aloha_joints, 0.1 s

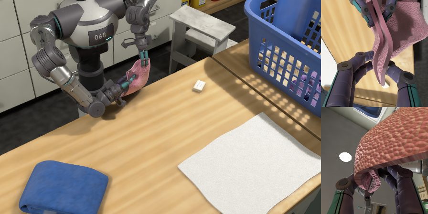R joints 107 24 27 94 74 -83 80, 349 -22 133, 0 93 35, -84 19 -51, 3, tips 0 -8 98, 8 7 98, -8 5 98. L joints 140 15 60 99 -60 -63 50, 352 25 171, 33 -6 -94, -88 33 -33, 2, tips 0 10 97, 8 -4 97, -8 -3 97. Torso joints 299. Camera 1234 -649 1076, -53 46 -71, 61 79 5
[2.443, 0.256, 1.039, 1.725, -1.047, -1.105, 0.871, 0.02, 0.000, 0.010, 0.097, 0.008, -0.004, 0.097, -0.008, -0.003, 0.097, 1.874, 0.418, 0.476, 1.634, 1.286, -1.445, 1.392, 0.03, 0.000, -0.008, 0.098, 0.008, 0.007, 0.098, -0.008, 0.005, 0.098, 0.299]

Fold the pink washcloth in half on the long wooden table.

[2.377, 0.195, 1.030, 1.563, -1.037, -1.123, 0.785, 0.00, 0.000, -0.013, 0.084, 0.008, 0.012, 0.088, -0.008, 0.013, 0.088, 1.825, 0.390, 0.488, 1.464, 1.282, -1.484, 1.503, 0.00, 0.000, 0.016, 0.083, 0.008, -0.012, 0.088, -0.008, -0.014, 0.088, 0.299]
